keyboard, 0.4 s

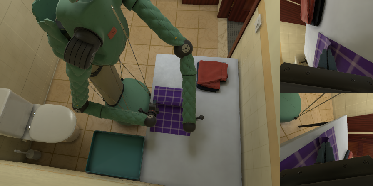R -56 1501 546, 16 54 83, 5 -84 53, 2. L 193 1501 506, 12 53 84, -8 85 -52, 2. Base. Camera 1547, -10 92 38, 99 11 0

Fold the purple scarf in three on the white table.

R> r2 s1 i2 z3 L> r3 s1 i2 l1 z3
